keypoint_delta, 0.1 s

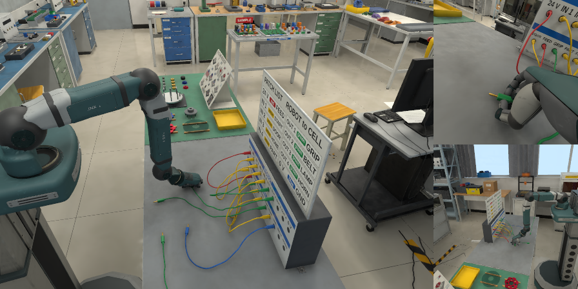R -105 893 915, -7 93 35, 98 0 18, 3, tips 18 33 106, 19 59 107, 7 43 72. Base. Camera 889, 1 58 81, 100 -1 0

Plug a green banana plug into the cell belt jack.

R500501498504499506496499504t500501500i500497500m500500497 B500500500
